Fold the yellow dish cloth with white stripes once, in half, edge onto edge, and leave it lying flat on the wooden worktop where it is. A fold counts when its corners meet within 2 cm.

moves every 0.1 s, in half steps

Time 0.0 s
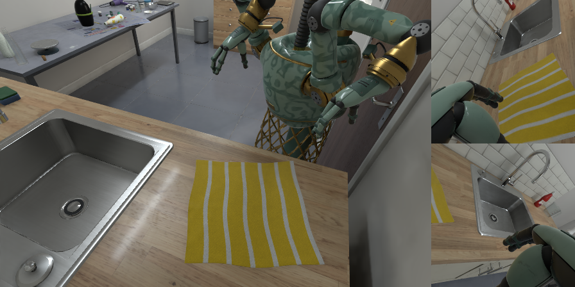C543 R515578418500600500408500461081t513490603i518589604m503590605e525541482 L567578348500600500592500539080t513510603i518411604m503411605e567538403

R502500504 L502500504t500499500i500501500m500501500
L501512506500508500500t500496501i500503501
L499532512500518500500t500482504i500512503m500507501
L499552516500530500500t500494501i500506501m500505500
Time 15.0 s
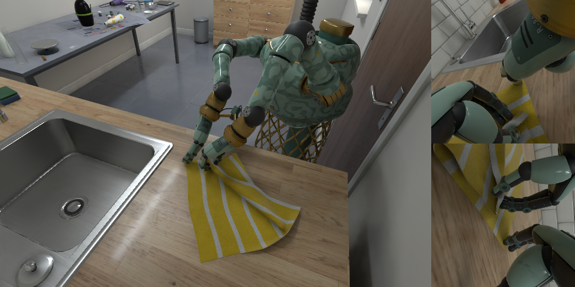C543 R485629382452586513481505402081t513490603i518589604m503590605e513577453 L502629365496599517590496544011t513471604i518449605m504446605e553547395

Lt501490497
Lt501493498i500505499m500503499
hold
hold
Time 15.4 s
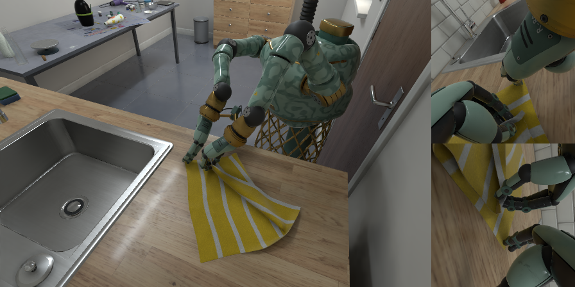C543 R485629382452586513481505402081t513490603i518589604m503590605e513577453 L502629365496599517590496544001t513465603i518453604m504450604e553547395

Lt500494498i499505499m500502500
Ri502501500
Lt501493497m500502500
Lt501492497i500506498m500502500
hold
Lm500502500
L501498502
L501492502500502500500
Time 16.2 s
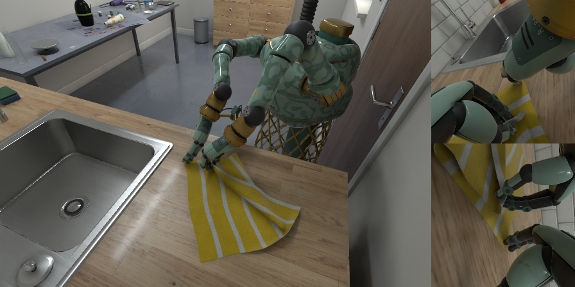C543 R485630382452586514481505402081t513490603i518590604m503590605e513577453 L502628365496599517590496543000t513466603i518453604m504451604e553547395

L499486503500506500500
Ri502499500 L495480504498510501500
L489476505499512503500
L481480506499514503500
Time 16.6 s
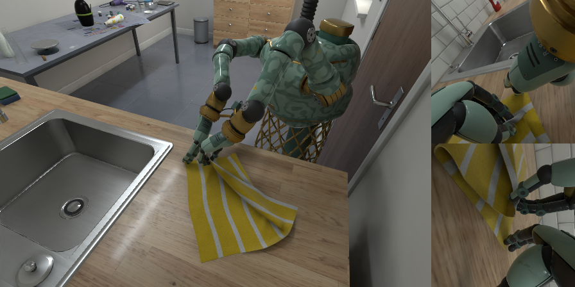C543 R485630382452586514481505402081t513490603i518590604m503590605e513578453 L499624366497599516593497536000t513466603i518453604m504452604e553547397

L475490507499514503500
Ri503498501 L473500508501514502500
L475508507499512503500
L480512505499510503500
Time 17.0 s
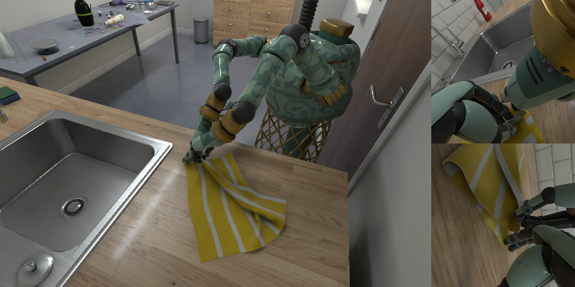C543 R485630382452587514481505402081t513490603i518590604m503590605e513577453 L493624367497599516596499527000t513466603i518453604m504452604e550549396

L485514505499510503500
Ri502497501 L489512505499508503500
L494510505501506502500
Lt501491497
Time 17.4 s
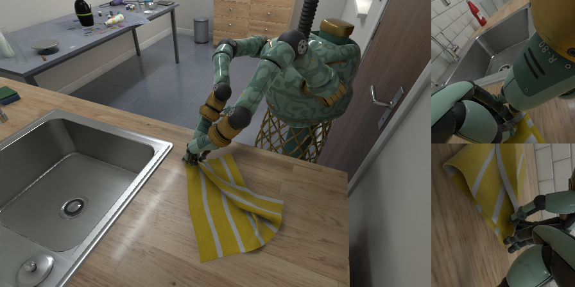C543 R485630382452587514481505402081t513490603i518590604m502587606e513577453 L491626366496599517598500521000t513466603i518454604m504452604e548552393

Ri502496501m501503499 L498504505m500502499
Ri502495501m502504499 Li499506498
Ri501493502
Ri501492502m502505498
Ri501490503 Lt501490497
Ri501489503m502505498
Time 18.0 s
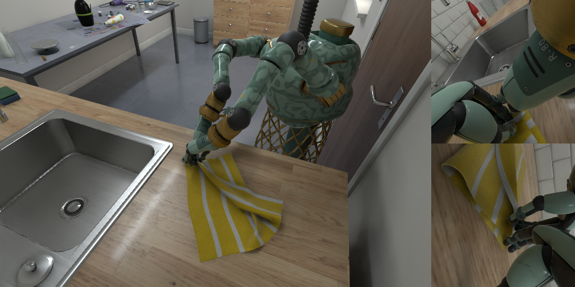C543 R484630382452587514480505402081t513490603i518588604m503588606e513577453 L491627366496599517598500521000t513466603i517454605m504452604e548552393

Ri501489503 Li500507497
Ri502489503 Lt501490496m500502499
Ri502489502
Rm502505498
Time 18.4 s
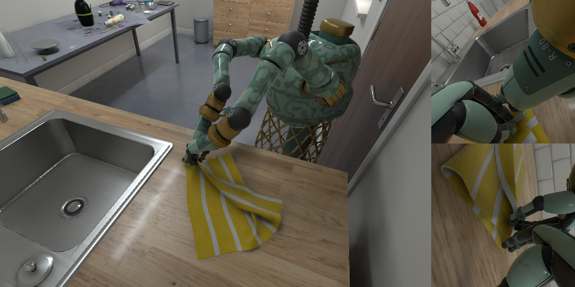C543 R484629382452587514480504402081t513490603i517583606m503589605e513577453 L491627366496599517598500521000t513465603i517454605m504452604e548552393

hold
hold
hold
Rm501505499 L499508507e497508493
Ri503493502 L497514508e495510489
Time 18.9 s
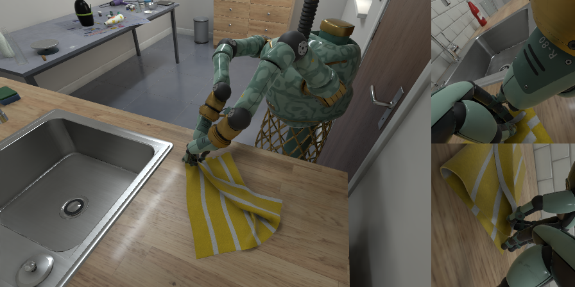C543 R484629382452587513480504402081t513489603i517581606m504589605e513577453 L491627366496599517598500521000t513466603i517454605m504452604e549552392

Rm501505499 L495512509
R505502506m502505498 L494510507m500502500
R504488514501502497500i503493501 Lt501494498i500505498m500501500
R501470526500506496500m502505498 L495504504t500502500i501498500m500497501
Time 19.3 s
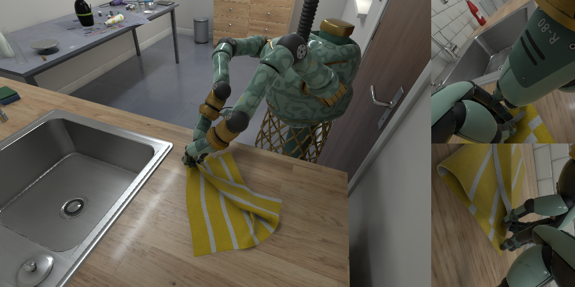C543 R484628383453587514479504402081t513489603i519577607m504592605e512576454 L490629367496598517598500521000t513466603i517453605m503452604e548554391

R500450544498512495500i501503499 L495500504t500510501i501493500m500493501
R505440559495518494500i499512498m499498501 L495496504t500509501i501494500m500495501
R509438568493520494500i498513497m499496501 L490494502t500512501i500491501m500493501
R511442572492520493500i498510497 L484496503t500506500i500495500m500497500
